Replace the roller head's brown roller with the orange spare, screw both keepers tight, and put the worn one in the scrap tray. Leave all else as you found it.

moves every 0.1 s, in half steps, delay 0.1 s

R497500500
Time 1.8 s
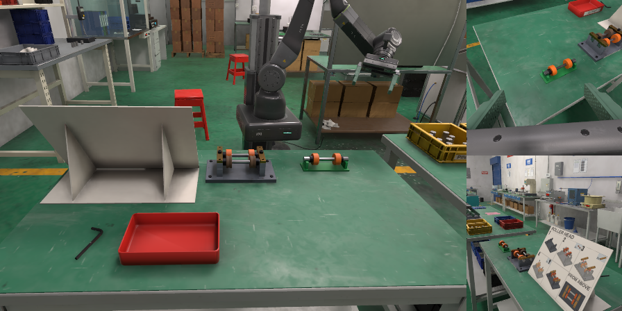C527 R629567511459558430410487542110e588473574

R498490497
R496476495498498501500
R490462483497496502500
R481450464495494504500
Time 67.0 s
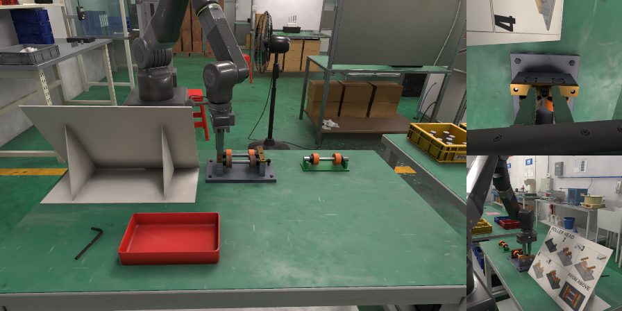C527 R498607461500600500505500600020e477469506

R498500501500618500500
R497498502500618500500
R498498504500616500500
R500498503500616500500
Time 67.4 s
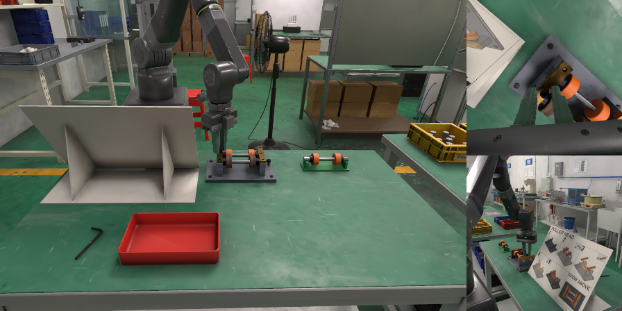C527 R498607461500600500581500558020e477470506

R498498501500618500500
R498498501500618500500
R498498501499618498500
R498498501499618498500
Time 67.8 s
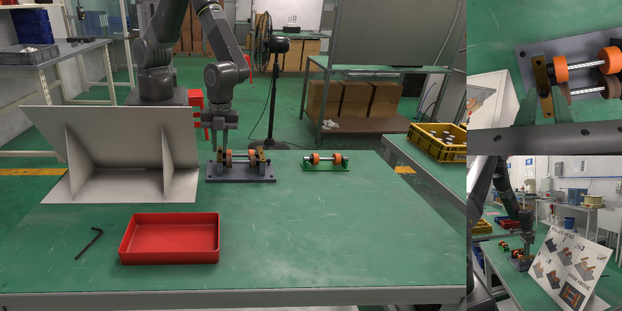C527 R498607461500600500596500473020e478470506

R497498502500618500500
R497498502500618500500
R498498501499618498500
R498498501499618498500
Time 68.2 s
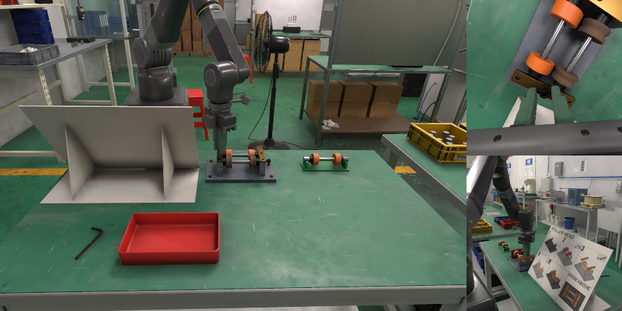C527 R498607461500600500539500408020e478470506

R497498502500618500480
R497498502500618500500
R498498501499602498500
R498498501499520498500
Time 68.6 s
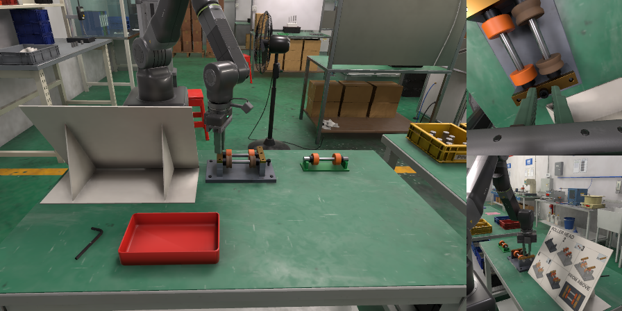C527 R498607461500600500456500410013e477469506

R498498501500432500500
R498498501500392500500
R498498501500384500500
R498498501500384500500
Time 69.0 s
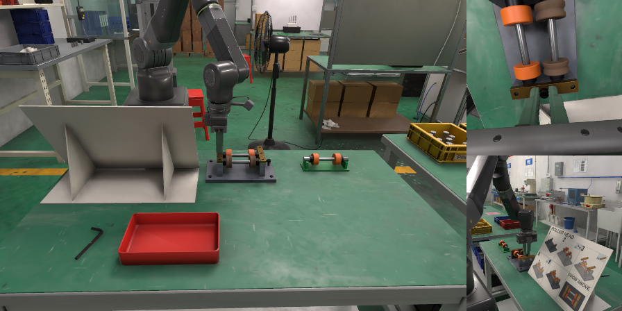C527 R498607461500600500522500402012e477469506

R498498501500384500500
R498498501500384500500
R498498501500386500500
R498498501500386500500
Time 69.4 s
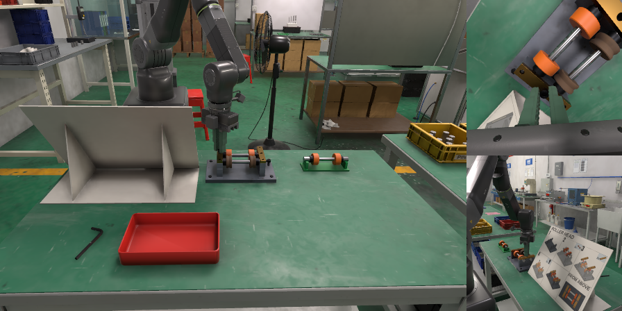C527 R498607461500600500589500454012e477469506

R498498501500384500500
R498498501500384500500
R498498501500386500500
R498498501500386500500
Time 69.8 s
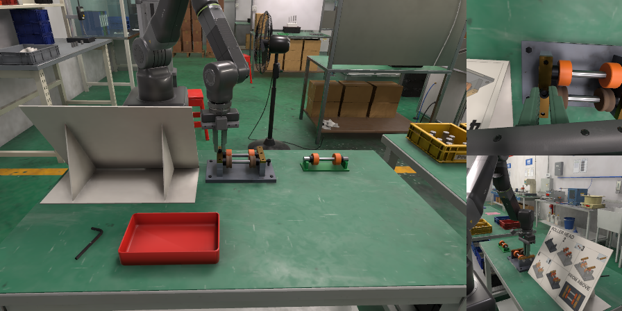C527 R498607461500600500592500539012e477469506

R498498501500386500500
R498498501499386498500
R498498501499384498500
R498498501498384501500
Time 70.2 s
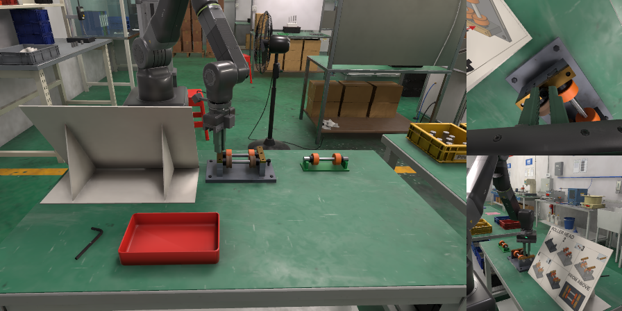C527 R498607461500600500529500596012e477469506

R498498501498384501500
R498498501500386500500
R498498501500386500500
R498498501500384500500
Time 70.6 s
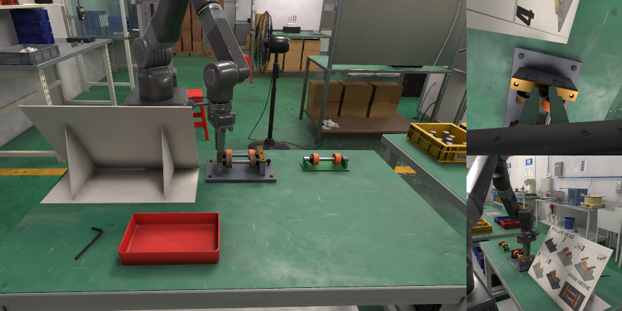C527 R498607461500600500445500584012e477469506

R498498501499384498500
R498498501499386498500
R498496501500394500500
R498496501500434500500
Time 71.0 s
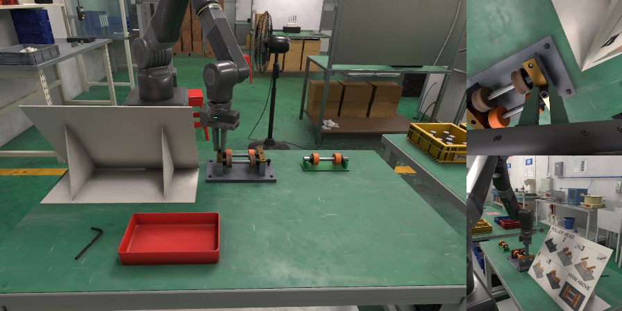C527 R498607461500600500401500514012e477469506

R498494501
R498496501500496500500
hold
R497498502
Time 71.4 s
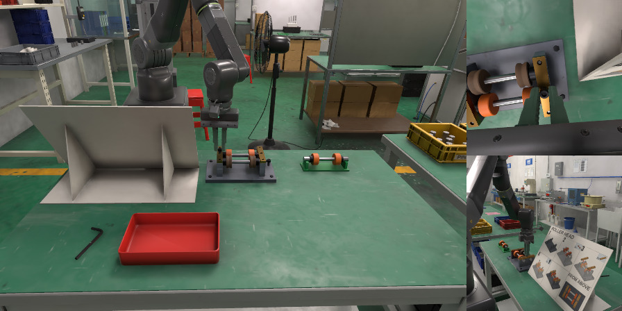C527 R498606461500600500400500503012e477469506

hold
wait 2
R498488501
R500476503499502498500
R508470501499512498500
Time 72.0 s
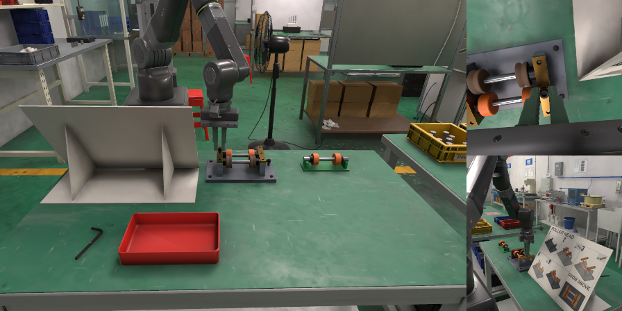C527 R498604461500600500400500504012e476468507

R524472499498526497500
R548480497498544497500
R568484495499560498500
R584490493500574497500
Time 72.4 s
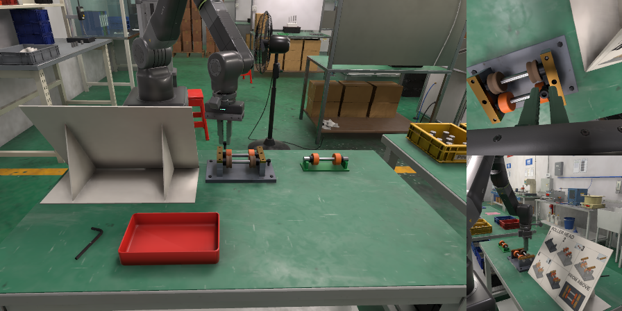C527 R506599460501600499404502529012e478467510

R591496492502582496500
R594504493502586496500
R592512494502586499500
R581520495502576499500
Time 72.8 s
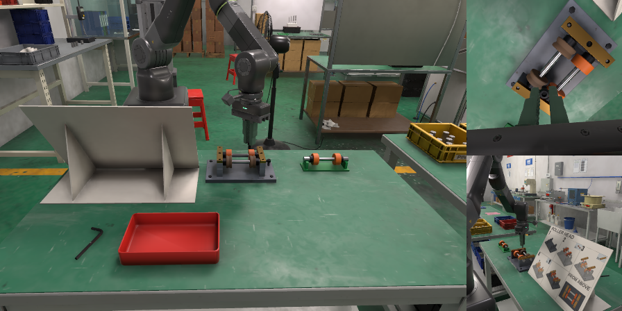C527 R526600458502600499440502580012e489475511

R564528495502564499500
R536540498503542500500
R513548501503522500500
R501550502
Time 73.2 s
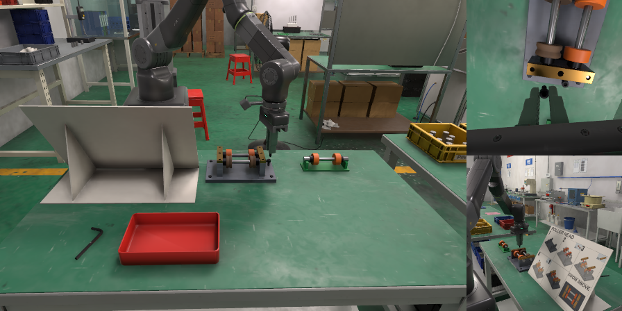C527 R538608458500600500476500597012e496484508

R498546501500502500500
R498532501
R498520501
R498512501
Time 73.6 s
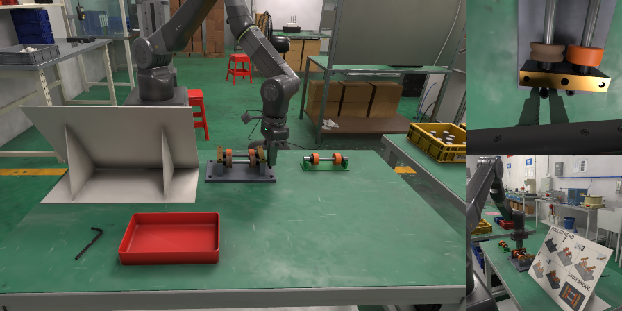C527 R539617458500600500478500598012e499489506

R498510501
R498506501
hold
hold
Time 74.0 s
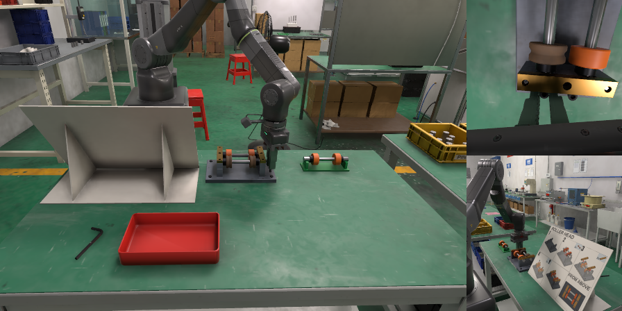C527 R539619458500600500478500598012e500490506

R497500502500500500514
R497500502500500500510
hold
hold
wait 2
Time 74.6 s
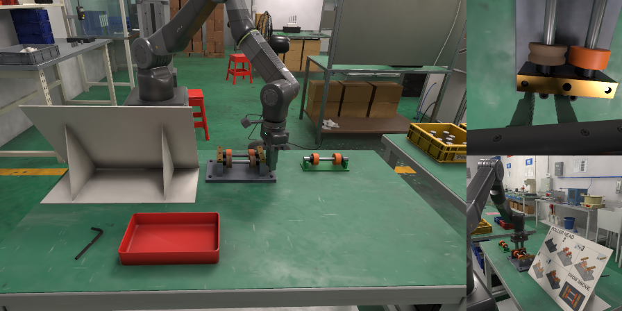C527 R539619458500600500478500598022e500490506

hold
hold
R498490501
R498476501
R498458501
